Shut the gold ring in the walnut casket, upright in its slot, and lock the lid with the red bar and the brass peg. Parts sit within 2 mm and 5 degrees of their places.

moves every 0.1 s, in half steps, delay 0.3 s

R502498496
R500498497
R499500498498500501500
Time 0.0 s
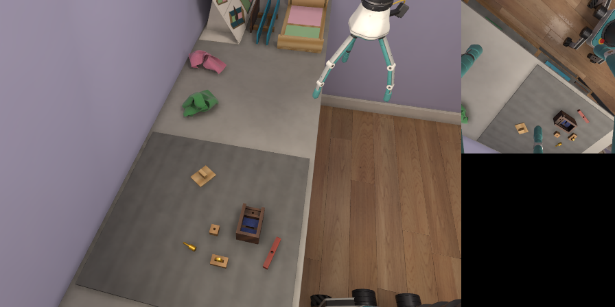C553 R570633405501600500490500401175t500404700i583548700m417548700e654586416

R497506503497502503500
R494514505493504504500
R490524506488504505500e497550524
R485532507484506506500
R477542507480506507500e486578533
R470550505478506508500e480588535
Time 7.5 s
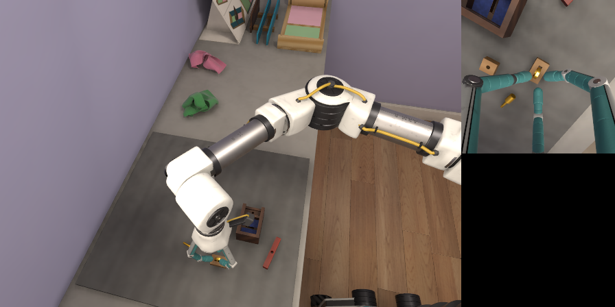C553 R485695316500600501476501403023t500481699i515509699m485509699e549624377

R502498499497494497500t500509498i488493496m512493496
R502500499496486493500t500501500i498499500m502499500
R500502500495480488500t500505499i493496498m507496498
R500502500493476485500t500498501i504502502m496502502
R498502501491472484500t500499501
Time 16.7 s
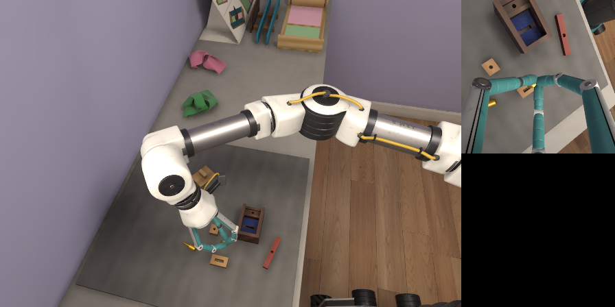C553 R492685324533594492525483405000t500493699i502501697m492505699e547624372

R547498542t500506498i499499499m506492497
R543500537i498498499m507492497
R535510531
R528522523i499499500
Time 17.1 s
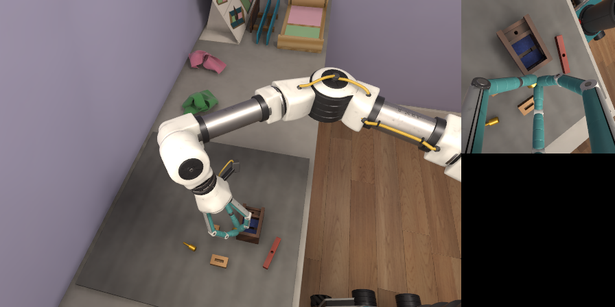C553 R499685332533594492525483405000t500492699i502502697m493505699e553622383

R522526516
R515522508
R508512503
hold
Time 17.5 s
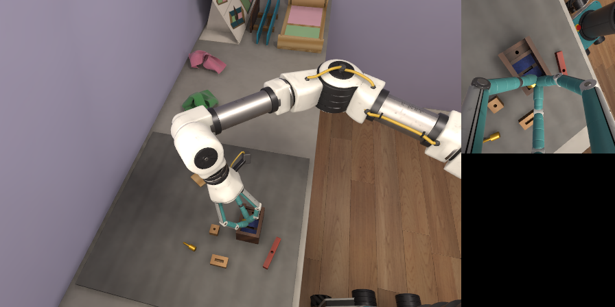C553 R505686338533594492525483405000t500492699i502501697m493505699e557623390

hold
hold
hold
hold
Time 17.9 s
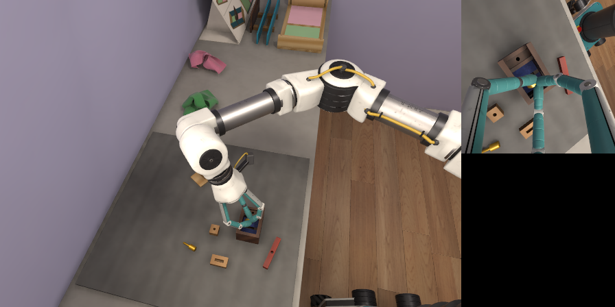C553 R507689339534594492525483405000t500492699i502501697m493505699e559624391

Ri499501500m506492497
hold
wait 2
R503498497
hold
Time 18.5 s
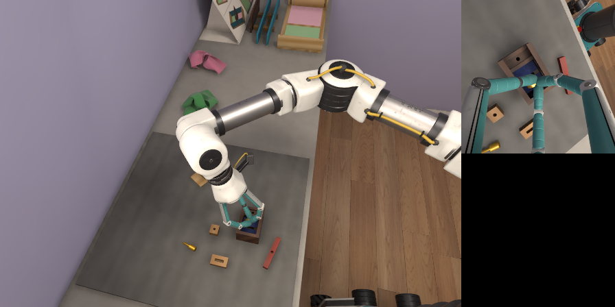C553 R507690339534594492525483405000t500492699i502502697m493505699e559624391

R503500497500500497500
R503502497
R503506497500500494500
R503506497
R503508497
R502508499500500497500
R502508499
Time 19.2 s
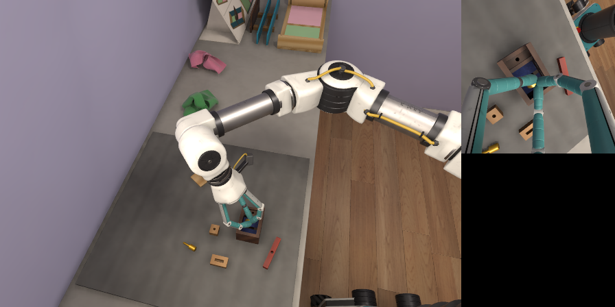C553 R507690339535593492525483405000t500492699i502502697m493505699e558625391

R502510499
R502510499
R503512497
R503512497t500505499i499499500
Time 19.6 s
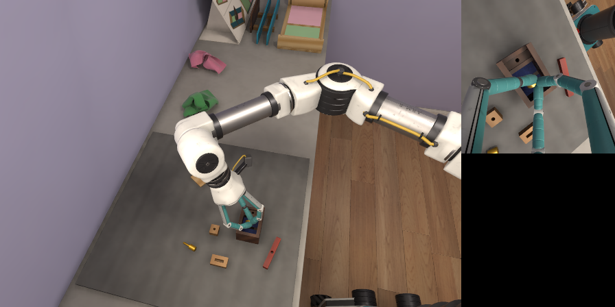C553 R507692339537593492524482405000t500492699i502502697m493505699e558626390

R503514497
R502512499
hold
R502502499t500504499i501501500m504495498
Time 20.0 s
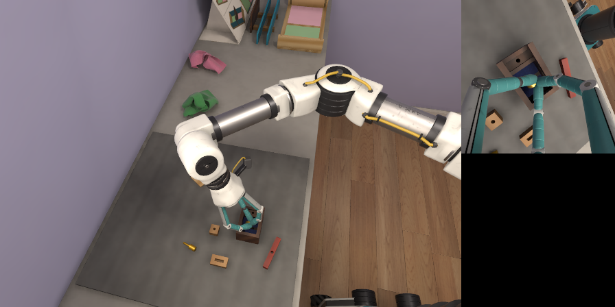C553 R507694339537592492524482405000t500492699i502502697m493505699e557627390

Rt500503499i503501500m503496498
Rt500502499i504502501m502497499
Ri503501501
Rt500505498i499499500m505495498
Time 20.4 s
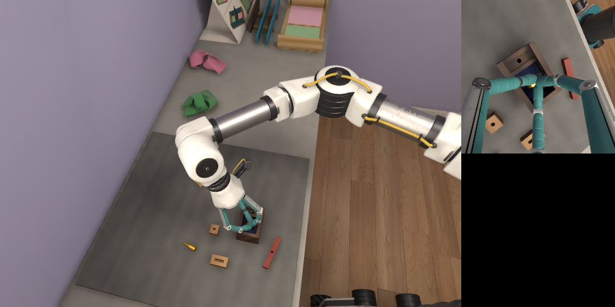C553 R507696339537592492524482405000t500492699i502502697m492504699e557627390

Rt500507498i496497498m507494497
Ri495497498
Rm507493497
Ri499500500
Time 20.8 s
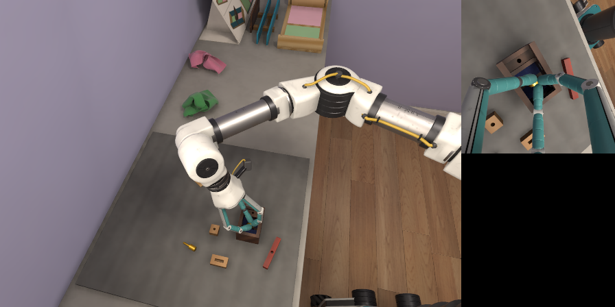C553 R507696339537593492524482405003t500492699i505503698m492505699e557628390

Rt500504498i501501500m505493497
Rt500504499i502502501m504494498
Rt500503499
Rt500506499i498499500m507493497
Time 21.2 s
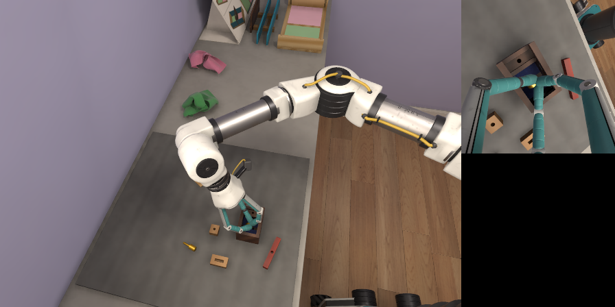C553 R507696339537593492524482405000t500493699i502501697m493505699e557628390

R503498497t500506498
R503500497t500505498m506493497
Rt500503499i502501501m503494498
R503502497t500502499i504502501m502495499
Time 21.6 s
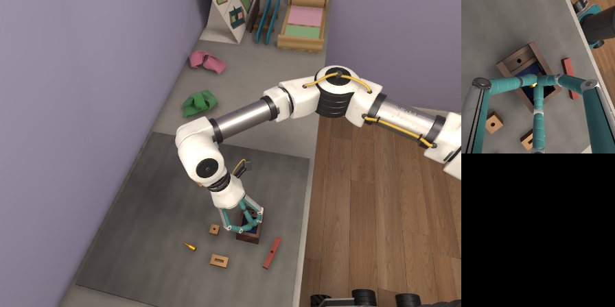C553 R507696339537593492524482405001t500492699i503502697m493505699e557628390

Rm501496499
R502502499t500502499m501498499
R502502499t500504499i499499500m504497498
R502502499t500506498i495497498m507494497
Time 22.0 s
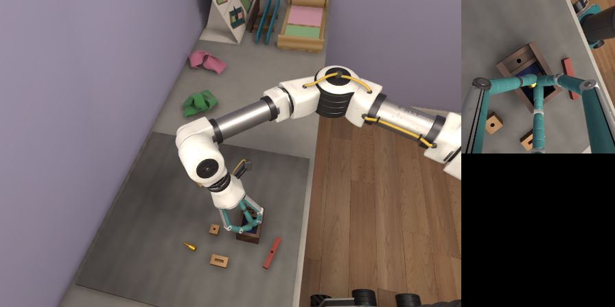C553 R507696339537593492524482405001t500492700i503502698m493505699e558628390

Rm508493497
Rt500506498i496497498
Ri499499500m506493497
Rt500505499i501501501m505494498
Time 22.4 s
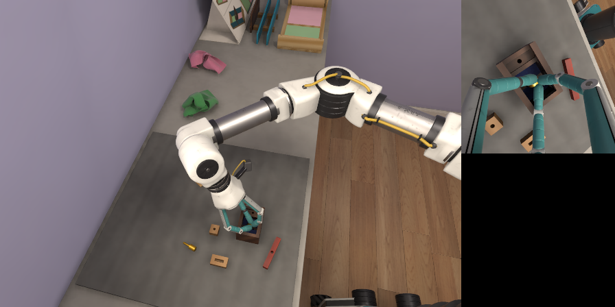C553 R507697339537593492524482405002t500492699i504503698m492505699e558628390

Rt500504499i502502501m503494498
Rt500503499i503502501m502495498
Ri502501501m502496499
Rt500502499i502501501m501497499
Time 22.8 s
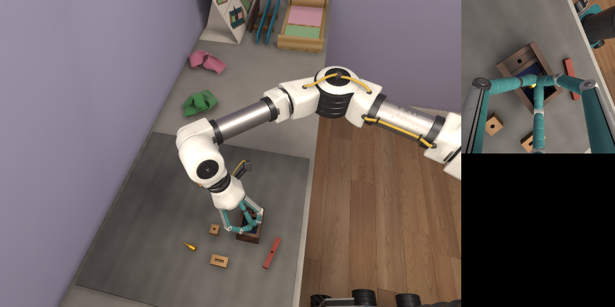C553 R507697339537593492524482405000t500492699i502501697m493505699e558628390

hold
Rt500501500i500500499m501499500
Rt500500501m499500500
Rt500499500
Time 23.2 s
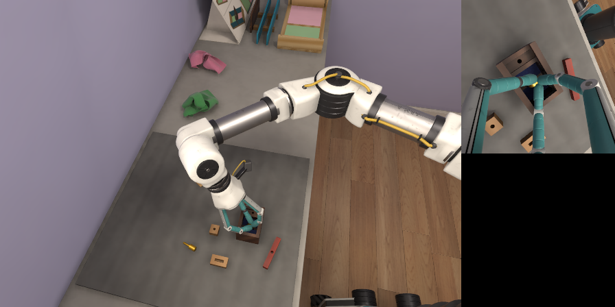C553 R507697339537593492524482405002t500492699i505503698m493505699e558628390

R502498499t500498499i502501500m498501499
Rt500498499i503502501m497501500
Rt500498500
Rm497502501
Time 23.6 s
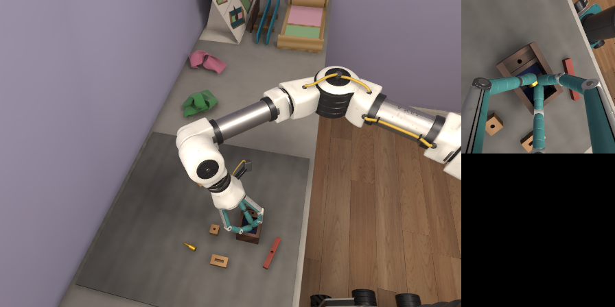C553 R507697339537593492524482405003t500490700i505503697m492506699e558628390

Rm497502501
Rm496502501
hold
hold
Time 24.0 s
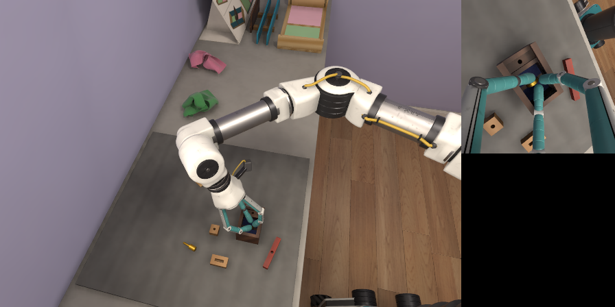C553 R507697339537593492524482405007t500488700i507504698m492506699e558628390

R500496497m496501501
R500492497i501500500
R500486497t500499500i502501500m495502501
R502480499t500498500m495502501
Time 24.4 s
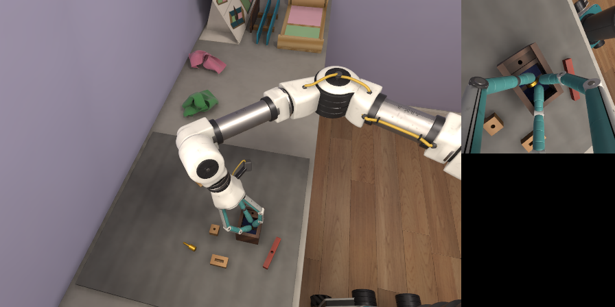C553 R507697339537593492524482405008t500488700i507505698m491507699e558628390

R502474499m498502500
R503470500t500495500i505503501m497502500
R502468499t500498500i504502501m501499500
R503470500t500494500i508504501m497501500
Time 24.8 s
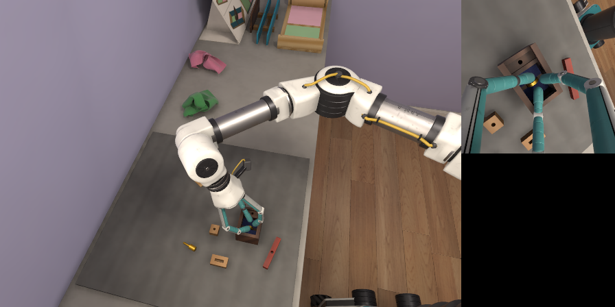C553 R507696339537593492524482405013t500487700i509505698m486508700e557627390

R503474500t500493500i508504501m495502500
R503482500
R502488499
hold
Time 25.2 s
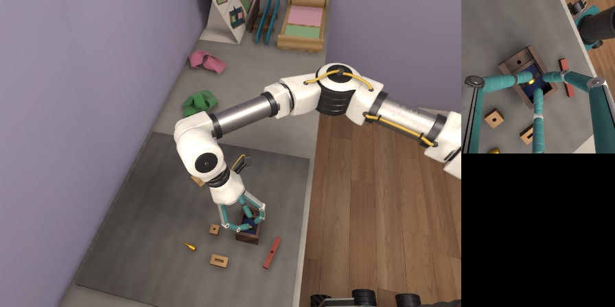C553 R507691340537593492524482405020t500483700i513508699m485509700e558626390

hold
hold
R500496500501502502500
R497496505501504502500
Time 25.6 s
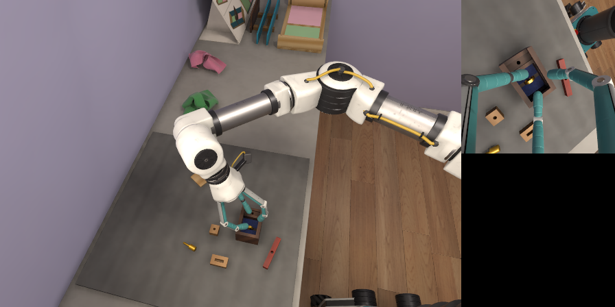C553 R507689340537593492524482405033t500476700i520511700m480511700e558625390

R492494512503510503500
R487492519504516505500
R480490528505522506500
R473488536507528508500
R469490543508532509500
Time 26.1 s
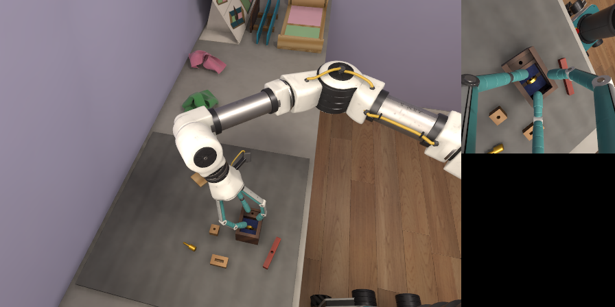C553 R506689341536593492522483404033t500476700i520511700m480511700e558624390

R467490547511536509500
R465492549512538511500
R465492549512538511500
R464494547510538512500
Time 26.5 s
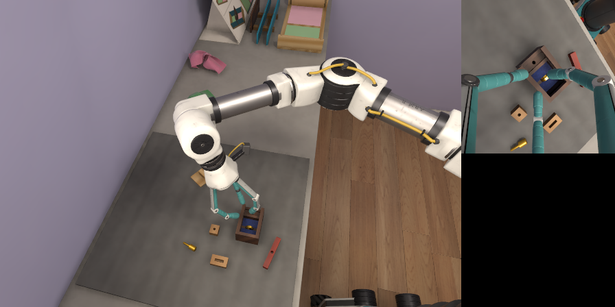C553 R501688347531595490508487401033t500476700i520511700m480511700e559623392

R464496547509538511500
R463498546509538511500
R464500547509538511500
R463500548512538511500
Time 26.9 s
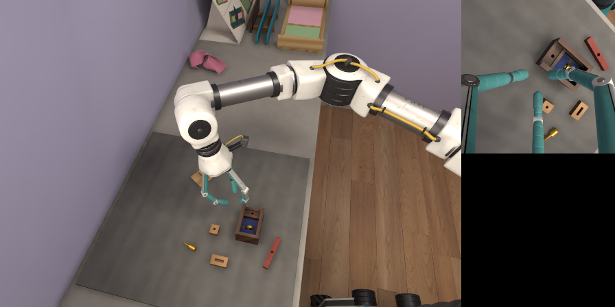C553 R495687355523597490487493401033t500476700i520511700m480511700e561622394

R463502548512538511500
R463504548512538511500
R461506547510538512500
R463508546510538512500
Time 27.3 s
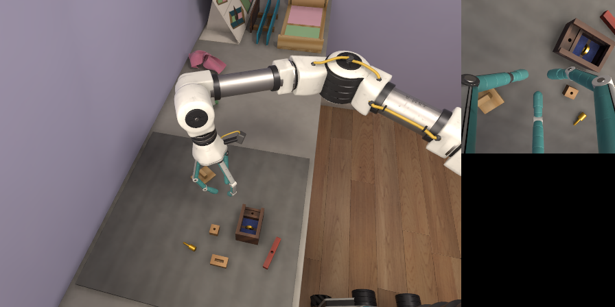C553 R488687363516598491467496406033t500476700i520511700m480511700e562621395

R463508546509538511500
R464510544511538509500
R464512544511536509500
R466514540511534509500
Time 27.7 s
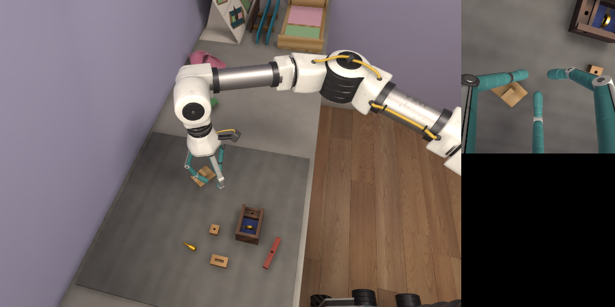C553 R482689370509599494448499414033t500476700i520511700m480511700e562621395

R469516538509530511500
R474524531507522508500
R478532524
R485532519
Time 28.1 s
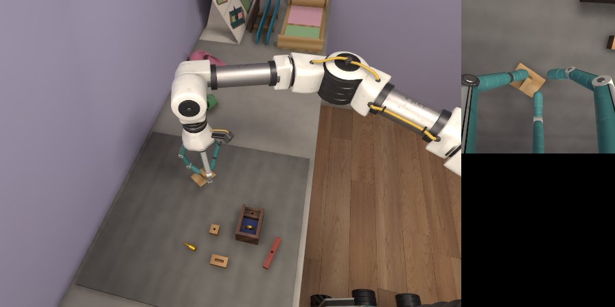C553 R475691378503600498432500426033t500476700i520511700m480511700e561621394

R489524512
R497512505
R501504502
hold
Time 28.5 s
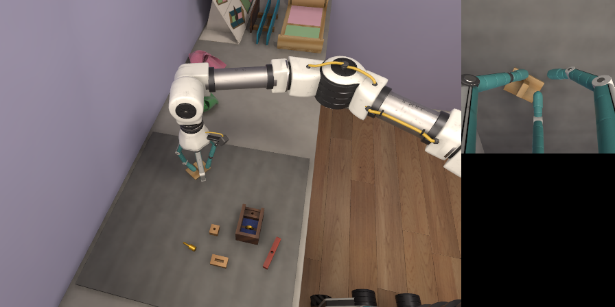C553 R471696382501600499427500431033t500476700i520511700m480511700e560623393

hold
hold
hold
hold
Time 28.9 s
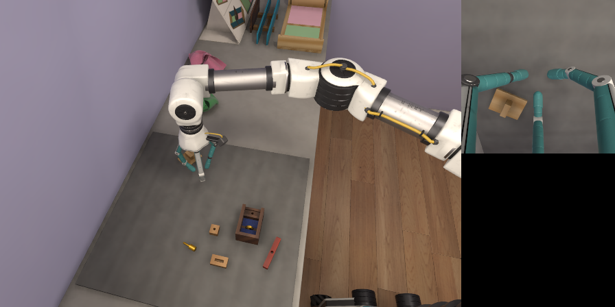C553 R471698383501600500427500431033t500476700i520511700m480511700e559624392

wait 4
R500494500501500502500
R497490505
R492482515503498503500
R487476522504498505500
R482474529505498506500
R481476533507498508500
R479482534508496506500
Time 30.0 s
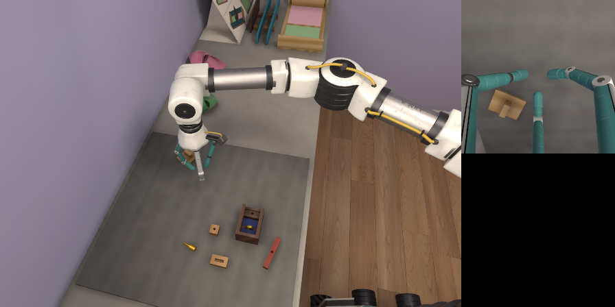C553 R470697384500600500427500431033t500476700i520511700m480511700e559624392

R479486534508496506500
R479492534507496505500
R480496535505496506500
R480504535
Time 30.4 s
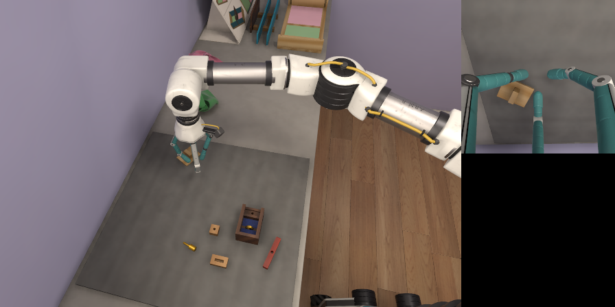C553 R467694389497600503428500430033t500476700i520511700m480511700e559622391

R480510535504496505500
R479514534504496505500
R481518533
R485516526504498505500
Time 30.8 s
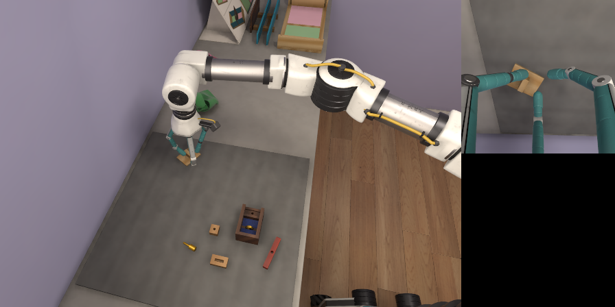C553 R463693396494600506430500429033t500476700i520511700m480511700e557622389

R490512516
R497506508
hold
hold
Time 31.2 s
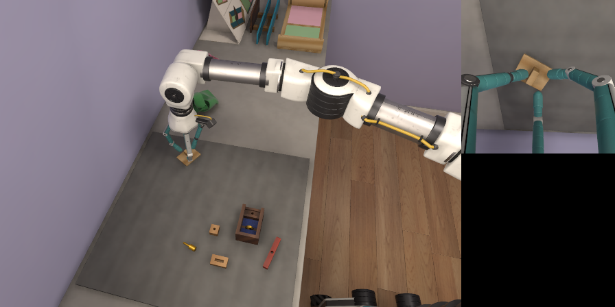C553 R459696401492599507431500427033t500476700i520511700m480511700e554624385

hold
hold
hold
hold
R505494496
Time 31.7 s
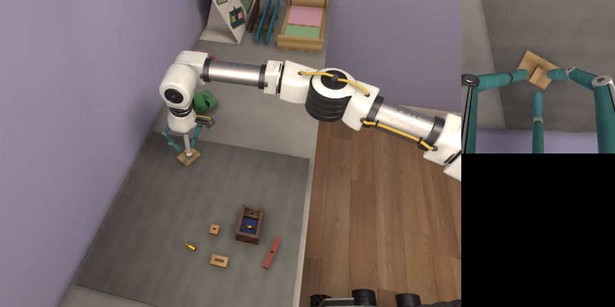C553 R458698403491599508431500427033t500476700i520511700m480511700e553625384

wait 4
R505500496t500503499i496498499m504498499
R505504496t500508498i491495497m509495497
R505510496502498499500t500503499i497498499m503499499
R506514498t500499501i503502501m498501501
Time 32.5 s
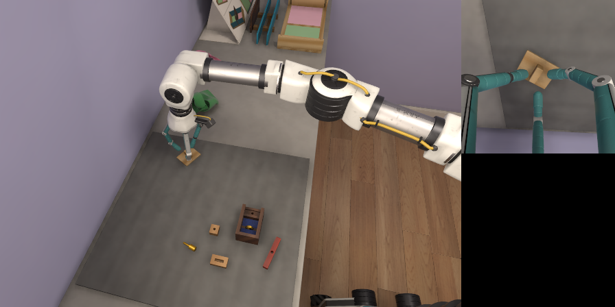C553 R458697403491599508431500427033t500476700i520511700m480511700e553625384

R506516498i505503502
R506516498
R504514499
R503510497
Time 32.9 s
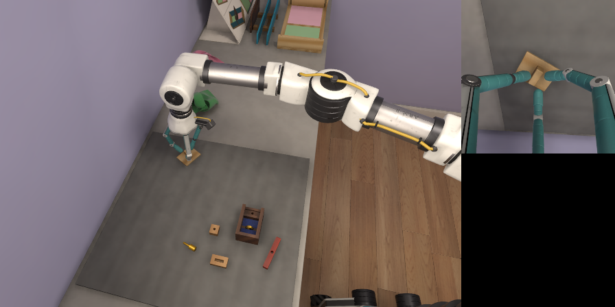C553 R458699403492599508432500427027t500480699i517510699m483510699e553625384

hold
R505500496
hold
Rt500506500i495497500m505497500
